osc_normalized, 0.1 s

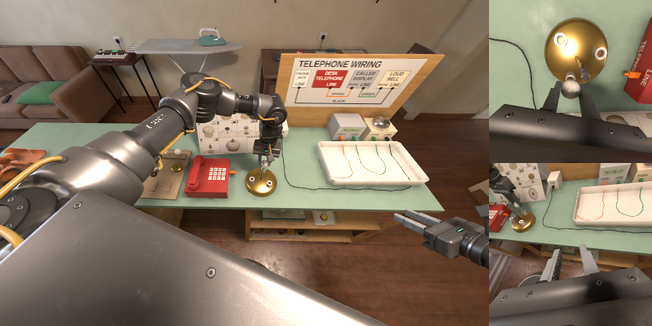R 451 -351 230, 59 50 -64, 64 -77 0, 35. L 583 112 104, 0 0 -100, -18 98 0, 33. Base. Head 22 53. Camera 120 27 708, 56 23 -80, 37 -93 0

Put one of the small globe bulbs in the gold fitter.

[0.000, 0.000, 0.000, 0.000, 0.000, 0.000, 0.37, -0.002, 0.003, -0.015, 0.000, 0.000, 0.000, 0.44, 0.000, 0.000, 0.000, 0.000, 0.000]
